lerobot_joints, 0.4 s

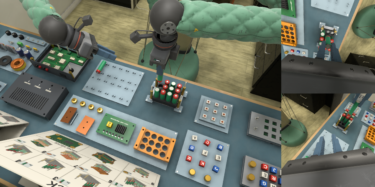R joints 94 48 -87 104 -40 68 -91, 709 -74 136, -33 73 -60, 72 61 34, 23. L joints 105 40 -89 107 103 -97 158, 723 121 161, 0 0 -100, -100 0 0, 17. Torso joints 452. Base. Camera 1134 222 698, -47 -21 -86, -38 93 -1
{"right_j1.pos": 93.6, "right_j2.pos": 47.7, "right_j3.pos": -86.7, "right_j4.pos": 103.8, "right_j5.pos": -39.9, "right_j6.pos": 68.4, "right_j7.pos": -90.6, "right_grip.pos": 21, "left_j1.pos": 104.6, "left_j2.pos": 40.5, "left_j3.pos": -88.5, "left_j4.pos": 107.4, "left_j5.pos": 103.4, "left_j6.pos": -97.0, "left_j7.pos": 158.0, "left_grip.pos": 15, "t1.pos": 451.9, "forward.pos": 0.0, "left.pos": 0.0, "turn_left.pos": 0.0}

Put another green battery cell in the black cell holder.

{"right_j1.pos": 97.0, "right_j2.pos": 48.0, "right_j3.pos": -88.3, "right_j4.pos": 104.3, "right_j5.pos": -48.9, "right_j6.pos": 78.1, "right_j7.pos": -97.2, "right_grip.pos": 21, "left_j1.pos": 102.8, "left_j2.pos": 40.9, "left_j3.pos": -89.5, "left_j4.pos": 108.5, "left_j5.pos": 101.4, "left_j6.pos": -95.1, "left_j7.pos": 158.4, "left_grip.pos": 0, "t1.pos": 453.9, "forward.pos": -0.1, "left.pos": 0.0, "turn_left.pos": 0.0}
